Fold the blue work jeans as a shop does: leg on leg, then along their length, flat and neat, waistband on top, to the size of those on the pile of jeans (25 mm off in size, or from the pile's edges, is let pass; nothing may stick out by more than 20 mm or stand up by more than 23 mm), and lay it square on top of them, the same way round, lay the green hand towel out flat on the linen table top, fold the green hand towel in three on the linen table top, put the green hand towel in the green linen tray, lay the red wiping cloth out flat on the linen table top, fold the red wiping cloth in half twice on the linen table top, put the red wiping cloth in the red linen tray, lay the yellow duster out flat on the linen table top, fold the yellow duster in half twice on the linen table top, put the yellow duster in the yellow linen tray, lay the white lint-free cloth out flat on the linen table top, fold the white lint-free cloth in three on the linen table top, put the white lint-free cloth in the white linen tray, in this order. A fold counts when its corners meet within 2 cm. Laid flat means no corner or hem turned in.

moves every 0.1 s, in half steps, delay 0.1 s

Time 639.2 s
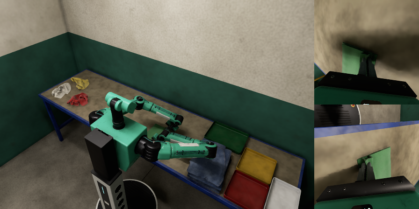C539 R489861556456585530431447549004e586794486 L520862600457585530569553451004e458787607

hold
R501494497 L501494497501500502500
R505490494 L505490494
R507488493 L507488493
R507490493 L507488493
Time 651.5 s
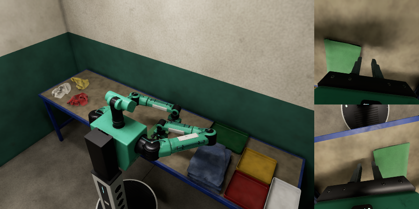C539 R503845547493600505419492558030e585774497 L534845591493600505582509443030e449783616

R501494509500492500503 L479494512501492497500
R507492517499484498508 L460488523501482494505
R510488525498478497500 L443482537502474492500
R512486531499472496506 L432480542503470491497
R515484533499470496500 L427478545505468489500e419488548
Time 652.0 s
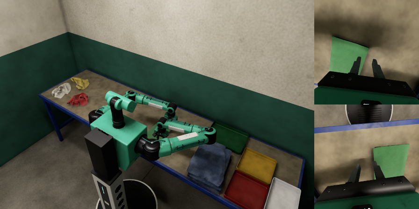C539 R505844551494600503412493547044e584772499 L525843597497600506589505456035e441783622

R516486530499472496505e495480513 L427476545505466489500
R517486532499472496500 L429476544503466491500
R515486533499470496506 L427476545502468489503
R515488533499470496500 L427476545504468488500
R514490531499472496505 L429478544505466489500
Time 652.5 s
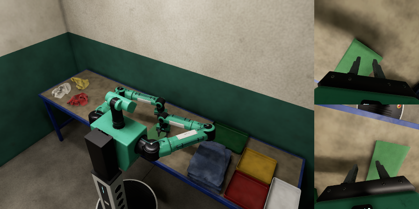C539 R510840560497600501402497520055e583768502 L505837609505599510599496485038e417781633

R514492534499472496500 L430480539503466491500e418490518
R516494540499470496505 L429486532503468491500
R520500557498468497500 L434490524504470485500
R523504572499468498506 L443496515506472481500
R525508582500466500500 L446498510506472481500
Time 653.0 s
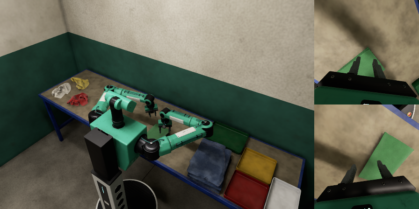C539 R515839573500600499400500492071e581766509 L487833618514598517597483515038e394780638

R523512583502466499505 L447500505506472481504
R523514586502466499500 L446502503508472480500
R520514586503468501505e472510548 L445502504508474480500
R520514586503468501500 L445502504505474479500
R520512586502466499505 L445502504505472479500
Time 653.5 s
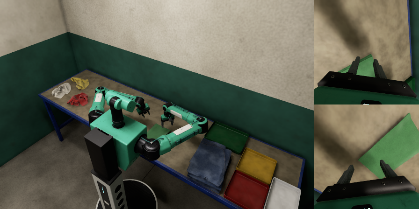C539 R522843596500600499408499462081e574769520 L473834620526592528586464537042e374783637

R520512586502466499500 L445502504506472481500
R522512585502466499506 L443502502506472481500
R523514583502468499500 L443502502506472481500
R523516583503468501505e451520556 L445502504508472480504
R523514583503466501500e445518557 L445500504507472478500e434502475
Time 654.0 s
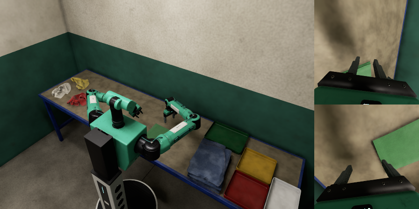C539 R527847620500600499424499435097e564774534 L457835621534584542565447555042e354787632

R524510581502468499503e439520556 L446500503506474481500
R519508567502474499500e440518551 L455498502506478484500
R512510545502482499500 L466502499505484489500
R509502523502490499500 L483498500501492494500
hold
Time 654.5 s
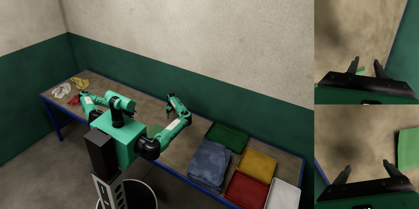C539 R532850637500600499442499419100e550778547 L445835623537577553544436563046e339787626

L502498496500500500503
hold
L501498497501500502495
hold
hold
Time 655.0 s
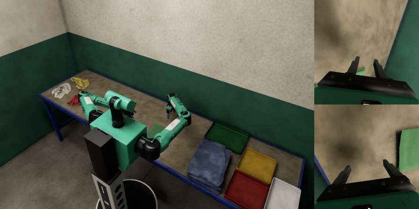C539 R532850638500600499442499418100e549778548 L445835623536577553544436563044e339787625

hold
hold
hold
R504498495 L504498495
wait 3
B499500500
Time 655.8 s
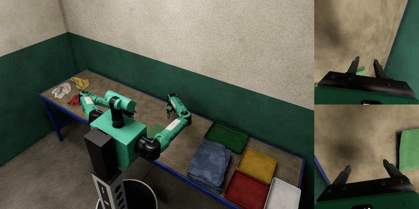C539 R533850638500600499442499418100e550778547 L446835622536577553544436563044e339787626

B493500500
B481500499
B468500499
R498490489 B456501499
B447501498
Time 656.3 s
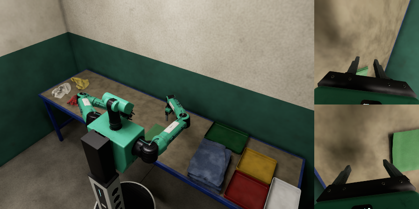C539 R528851630500600499442499418100e546778541 L441835614536577552544436563044e335787620

B441501497
B438501498
B437501498
B438500498
B442500498
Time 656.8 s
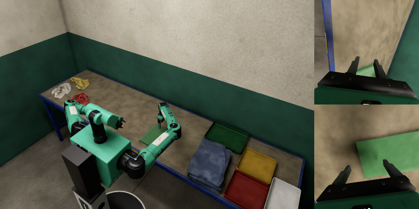C539 R510850602500600499441499419100e528778514 L423835588537577552545436562044e318787595

B449501498
B459501499
B471500499
B483500499
L504500499
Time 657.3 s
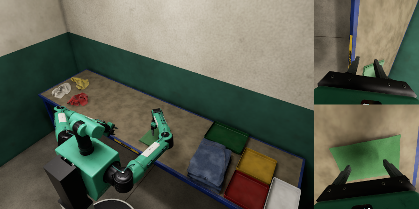C539 R497850583500600499441500419100e513778494 L410835569537577552545436562044e305787575

hold
hold
hold
hold
R499512498
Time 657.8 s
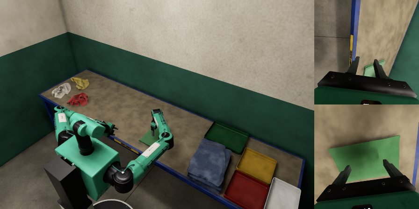C539 R497850583500600499441499419100e513778492 L410835569537577552545436562044e304787574

R500530503500498500500
R498536504
R498532504503498500500
R497532502503498500500
R497530502
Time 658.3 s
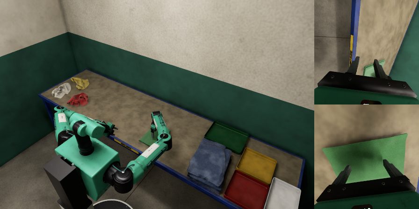C539 R497858584500600500442500418100e510783493 L410835569537577552545436562044e304787574

R498524501
R500514500
R500508497
R501506494
hold
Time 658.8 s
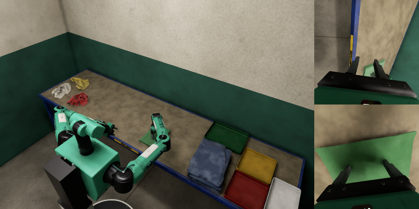C539 R497864585500600500443500418100e508786494 L410835569537577552545436562044e304787574

R500500497
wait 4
R500500497
hold
hold
R500500497
hold
R500500497500510500500
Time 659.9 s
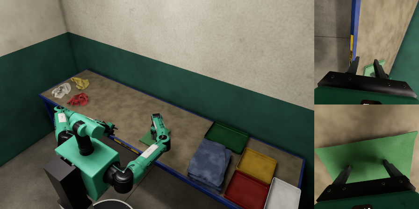C539 R497864585500600500443500418100e508787494 L410835569537577552545436562044e304787574

R500500497500520500500
R500500497500526500500
R500500497500528500500
R499500496500530500500
R499500496500530500500
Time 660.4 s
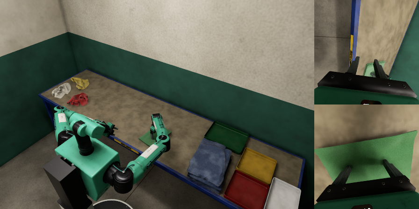C539 R497864585500600500429500429100e508787494 L410835569537577552545436562044e304787574

R500500497500532500500
R500500497502534499500
R500500497502536499500
R502500496500536500500
R496500491501536502500
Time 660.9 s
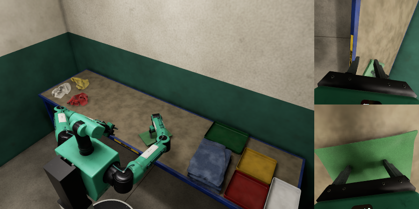C539 R497865585501600500411501454100e508788494 L410835569537577552545436562044e304787574

R492498486501536502500
R489500481500536500500
R486500480500536500500
R484500477500536500500
R483500476500536500500
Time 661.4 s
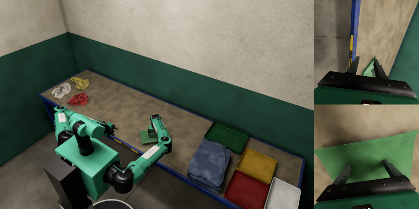C539 R494865582500600500401500486100e511788492 L410835569537577552545436562044e304787574

R481500474500536500500
R483500473500536500500
R480500472500536500500
R479500471500534500500
R478500469500532503500
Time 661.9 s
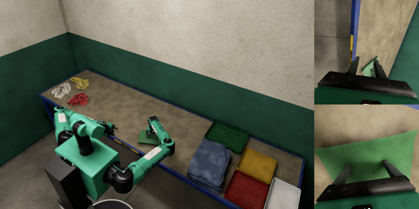C539 R490865575501600500402501520100e516789488 L410835569537577552545436562044e304787574

R478500469500532503500
R480500468500530500500
R477500467500528500500
R477500467500526500500
R477500467500524500500
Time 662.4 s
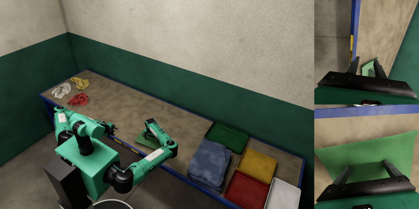C539 R484865568500600501412500547100e520790484 L410835569537577552545436562044e304787574

R477502467498514501500
R477500467
R477500467
R477500467500500500500
R478502469
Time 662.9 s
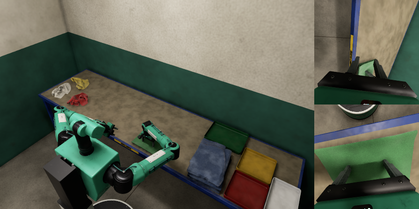C539 R478865560500600500418500557100e523790480 L410835569537577552545436562044e304787574

R481500470
R481500470
R479500471
R480502472
R483500476
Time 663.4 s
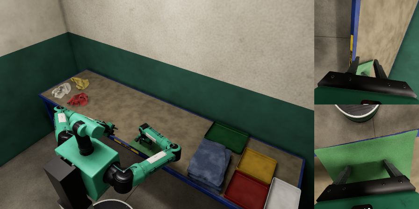C539 R473865553500600500418500558100e525791478 L410835569537577552545436562044e304787574

R484500477
R485500479
R488502479
R490502483
R494500487
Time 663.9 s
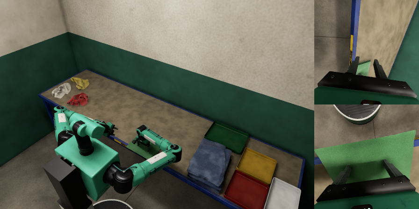C539 R469865548500600500418500557100e526792477 L410835569537577552545436562044e304787574

hold
hold
hold
R503488493502490499494 L504504492502500499500
R503474488505482497490 L510510486503500498500
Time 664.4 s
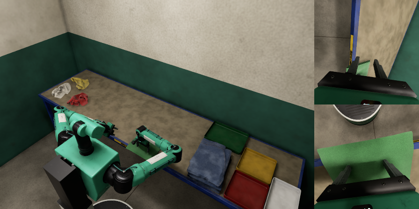C539 R468864546500600500418500557099e526792476 L410835569537577552545436562044e304787574

R506458484507474495490 L512514482505500497500
R507452483507468493488 L512518479505500497500
R509460479507468490500 L514520478505500497500
R509474474508470487496 L515520477505498497500
R509488471507470483500e512474489 L515520477505498497500
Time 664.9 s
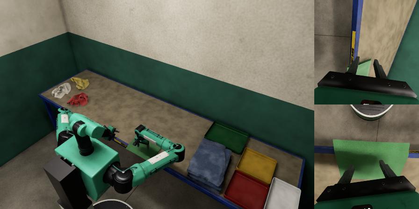C539 R470855542506600507406503534074e530785473 L414840564540573555543432560044e309792575

R511498470508472480496e507476495 L517518478505500497500
R510504469509474479500 L515520480505500497500
R510508469509474479497 L514520478505500497500
R510506469507474478500 L514518478507500495500
R508506467507474478496 L514520478507500495500
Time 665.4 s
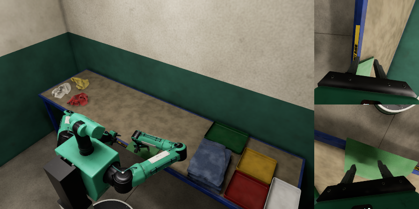C539 R472855534522596519403520509067e533780471 L418846559542569559540428557044e316800576

R508506467508474477500 L514520478505500497500
R508506467508474477496 L514520478505498497500
R508504467508474480500 L514520478505498497500
R510504469508474480496 L514520478505500497500
R507506468508474477500e502490499 L514520478505500497500e529524499
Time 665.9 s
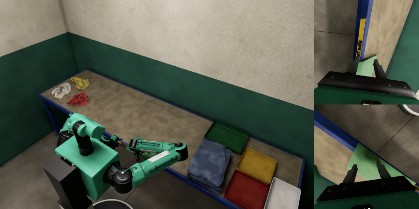C539 R475857526534588533409540488055e534778469 L421852554543565562537424553044e323809575

R505506469508474477496e500490503 L514520478505500497500e530524498
R506506471508474480500e500494500 L515518480507500495500e527526493
R508506470508474480497 L515520480507500495500
R506504467508474477500 L516520481507500495500
R504504468508474477496 L516520481507500495500
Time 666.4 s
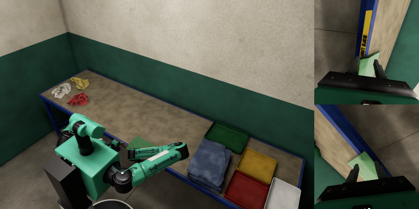C539 R477859518541577549424559471048e535776469 L426858549546560566534420549044e331816574

R503506473508474480500e503516490 L517520483508500494500
R503510476507474478500e507534483 L517520483508500494500
R500512483506478474500e501546492 L518520484509500496500
R499514488506482471500e493552500 L520520486509500496500
R498514497508484470500e486552505 L522518499507500495500
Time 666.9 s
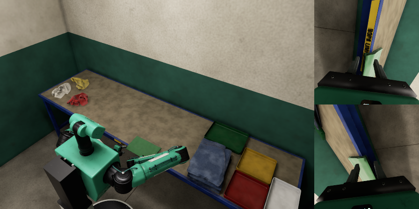C539 R477861513544564563448575460044e535783467 L431864545548552570530415543044e337824571

R497516502505484469500e486550505 L521516509
R502518513504488475500e492544496 L520510518
R512518523504492482500e500534486 L518506522
R520514528503494490500e509524474 L514504520
R519510526e514520468 L509504513
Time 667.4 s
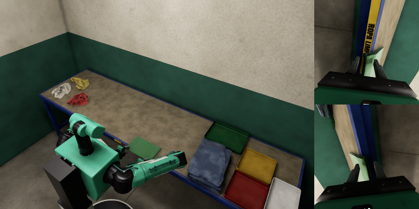C539 R479866516549551571470586459044e533795466 L436867549549550571529414541044e341825570

R512504516500500500500e509512479
hold
hold
hold
hold
hold
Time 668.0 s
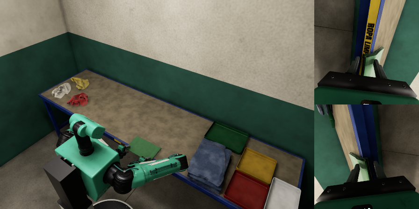C539 R481867519549550571471586459044e534798462 L437868550549550571529414541044e341824571

hold
R497500500 L497498500
hold
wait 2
R503498505e504502492 L503498505
R507498510e506506484 L508498511
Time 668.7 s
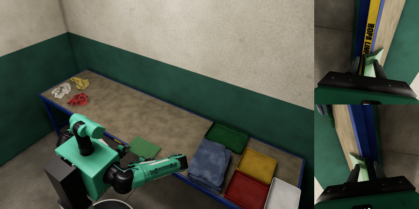C539 R481868519549550571471586459044e534798462 L437868550549550571529414541044e341824571

R510498510e506508481 L509498513
R510498510e507508483 L511498512
R508498511 L511498512
R508496511500500500495 L508496511502500499495
L505496507
